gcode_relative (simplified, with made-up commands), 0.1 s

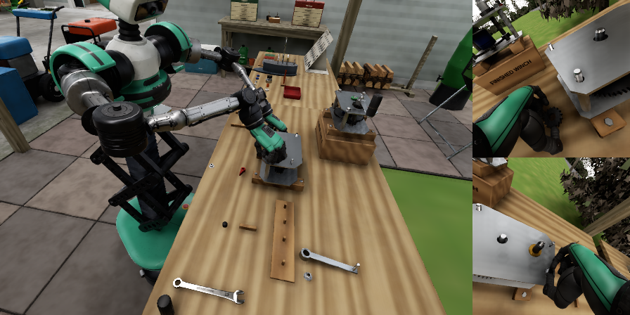R 576 -82 963, 0 0 -100, 99 -13 0, 3, tips 18 34 106, 18 61 109, 6 44 70, -10 42 63, -22 40 57. L 552 166 859, 3 -20 -98, -99 -17 0, 30, tips 16 -15 108, 16 -79 108, 6 -43 75, -10 -40 66, -21 -39 60. Base. Camera 663 -687 1447, -24 74 -62, 93 35 5

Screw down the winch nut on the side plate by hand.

T1 G91 G1 X0.0 Y0.0 Z0.0 A0.0 B0.0 C0.0 S10.7
T1 M100 (index) -0.1 1.5 -0.5
T2 G91 G1 X0.0 Y0.0 Z0.0 A0.0 B0.0 C0.0 S30.6
